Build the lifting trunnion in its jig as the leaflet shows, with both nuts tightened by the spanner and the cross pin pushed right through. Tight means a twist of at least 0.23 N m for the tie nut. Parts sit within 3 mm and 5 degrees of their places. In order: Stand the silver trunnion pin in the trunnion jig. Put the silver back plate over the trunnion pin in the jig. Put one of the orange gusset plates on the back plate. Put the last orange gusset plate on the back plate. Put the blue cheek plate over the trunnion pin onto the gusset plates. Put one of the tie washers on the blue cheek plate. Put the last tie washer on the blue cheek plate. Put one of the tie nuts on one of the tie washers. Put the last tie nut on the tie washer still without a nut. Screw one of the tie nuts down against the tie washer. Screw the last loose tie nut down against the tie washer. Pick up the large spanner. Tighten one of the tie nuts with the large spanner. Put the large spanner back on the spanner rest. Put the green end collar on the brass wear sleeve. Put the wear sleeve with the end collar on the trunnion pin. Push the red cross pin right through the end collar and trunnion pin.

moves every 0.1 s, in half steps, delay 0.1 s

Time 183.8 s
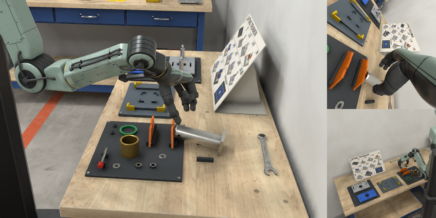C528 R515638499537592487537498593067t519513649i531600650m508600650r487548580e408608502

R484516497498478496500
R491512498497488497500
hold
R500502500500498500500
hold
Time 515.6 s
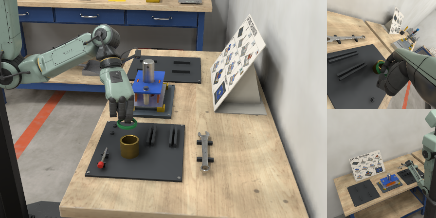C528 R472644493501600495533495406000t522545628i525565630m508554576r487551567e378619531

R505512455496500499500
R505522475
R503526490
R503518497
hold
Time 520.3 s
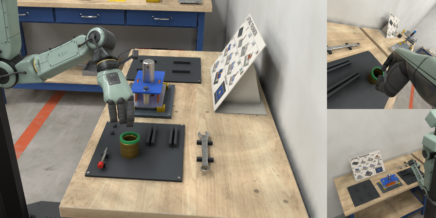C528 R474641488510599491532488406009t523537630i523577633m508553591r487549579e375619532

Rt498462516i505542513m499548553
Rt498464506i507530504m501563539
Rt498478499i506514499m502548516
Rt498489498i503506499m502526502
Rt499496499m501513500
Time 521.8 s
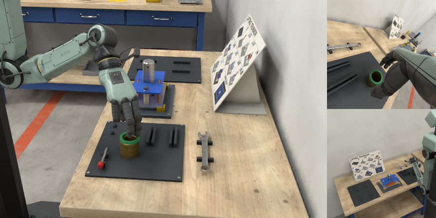C528 R476641483504600496541495409082t520505649i530607650m508606650r487549579e382619531

R501514493m500497500
Rt500513500i500494500m500493499r500500497
Rt500501500i500499500m500499500r500500501
R500500500m500502501r500500501
Rm500504501
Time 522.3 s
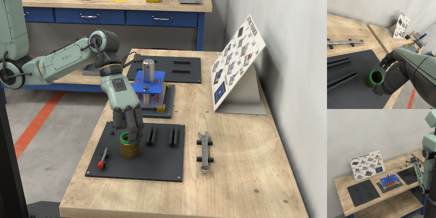C528 R476643482501600497544497410070t520513649i530602650m508601649r487548579e382619531

Ri500501500
R500508500t500499500
R500520500500498500500
R500530500
R500536500
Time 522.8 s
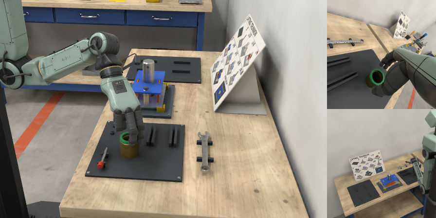C528 R476646482501600497545497411075t520509649i530603650m508604650r487549580e381619532

R500534500500500500500
R499528502
R497518500
hold
hold
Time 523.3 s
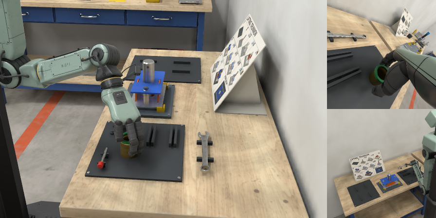C528 R476653482501600497545497411075t520509649i530603650m508604650r487549580e379619532

R500500500t500502500i500498500m500498500
Rt500505500i500495500m500495500
Rm500495500
Rt500504500i500495500m500495500
Rt500504500i500495500m500495500
Rt500504500i500495500m500495500
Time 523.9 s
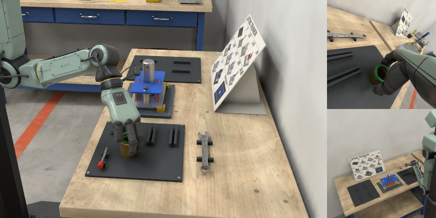C528 R476653482501600497545497411064t520514649i530597650m508598650r487549580e379619532

Rt500504500i500495500m500494500
Rt500504500i500495500m500494500
Rt500504500i500495500m500494500
Rt500504500i501500500m500494500
Rt500504500i500501500m500500499
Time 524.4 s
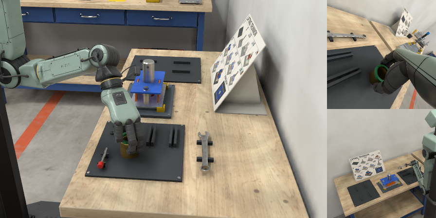C528 R476653481501600497545497411050t520520649i531590650m508589650r487549580e379619532

Rt500506499i500496499m500497498
Rt501515497i499491498m500492497r500500497
Rt501524495i499487498m500487497r500500496
Rt502524495i499487498
Rt502525495i499486498m499487497r500500497
R502496501r500500497
R503486503r500500497
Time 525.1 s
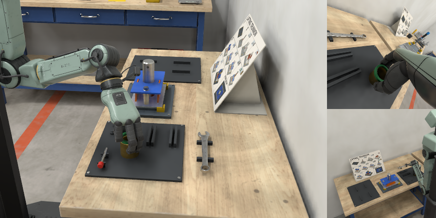C528 R476653481501600497545497411047t520522649i531589650m508587650r487549575e379619532

R503474503r500501497
R502468501r500501497
R500468500
R500480500r500501497
R500492500
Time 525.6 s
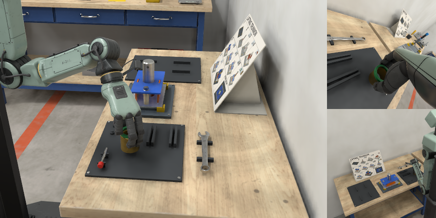C528 R476647482501600497545497411047t520522649i531588650m507587650r487550570e381619532

hold
Rr500501499
R500494503
R501484511500496500500
R504474521500492500500
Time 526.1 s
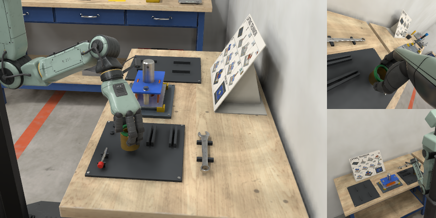C528 R476646483501600497546497411047t520522649i531588650m507587650r487551568e381619531

R505462535500488500500
R506452549500484500500
R507442565500480500500
R507440573502478501500
R508444576502476501500
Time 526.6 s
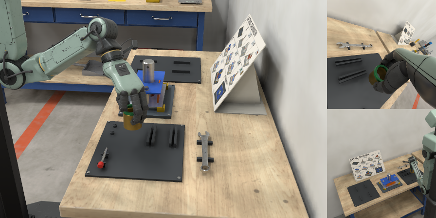C528 R478633497502600497559496420047t520522649i531588650m507586650r487551568e382619531

R508448576502474501500
R509452577502474501500
R510454580500474500500
R511456584500472500500
R513456588503472500500
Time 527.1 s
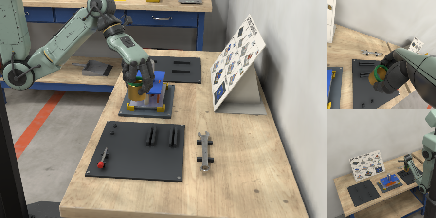C528 R480620519502600496577495437046t520522649i531588650m507586650r487551568e388619530

R514458587503472500500
R514462587502470501500
R514468587502470501500
R512472587502470501500
R512476587502470501500
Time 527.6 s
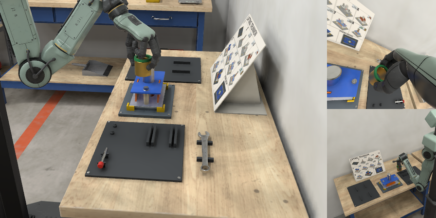C528 R484611543503600496592496460046t520522649i531588650m507586650r487551568e398618534

R512478587503470500500
R510484588501470498500
R507490586500470500500
R506500575502474501500
R505508561503478500500
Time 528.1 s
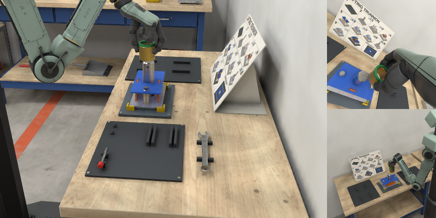C528 R486609566504600497599496486046t520522649i531588650m507586650r487551568e404617540

R502516538503486500500
R500518518503494500500
R499510507
hold
hold
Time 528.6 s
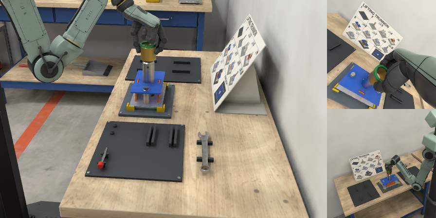C528 R487612572504600498600496493046t520522649i531588650m507586650r487551568e403617540

R502502501
R503506503503498500500
R500510503
R499512502503500500500
R500514500
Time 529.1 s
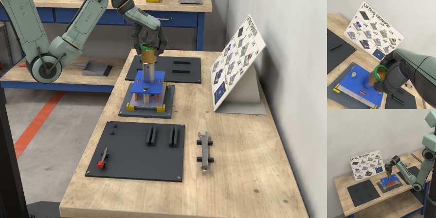C528 R487615573504600500600496494046t520522649i531588650m507586650r487551568e401618539

R500516500
R502524501
R503534500
R503546500
R502556501
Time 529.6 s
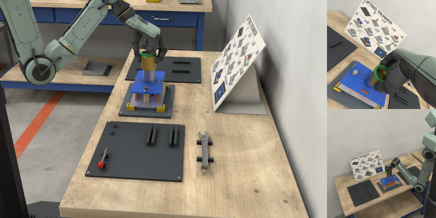C528 R487624572504600500600496494046t519522649i531588650m507586650r487551568e396618536

R502554501
R502540501
R502520501
hold
hold
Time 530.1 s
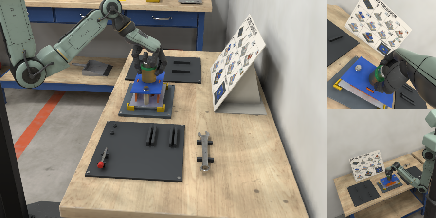C528 R487633572504600500600496494046t519522649i531588650m507586650r487551568e390619533

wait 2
Rt504527494i497487497m501489497
hold
R502498501
R502502501
R500506503
R500508503
R500498500
